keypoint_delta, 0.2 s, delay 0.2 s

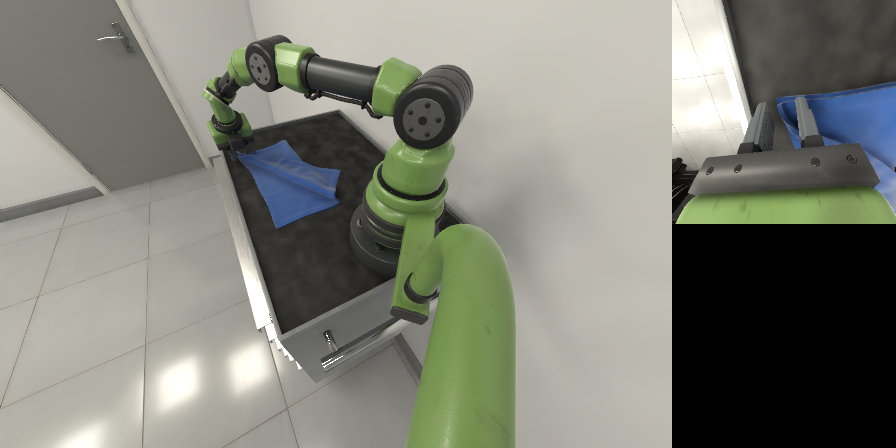R -282 370 574, -15 94 29, 87 -2 49, 30. Camera 401, 0 78 63, 100 0 0

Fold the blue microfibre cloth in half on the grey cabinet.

R521460505513510464521511470
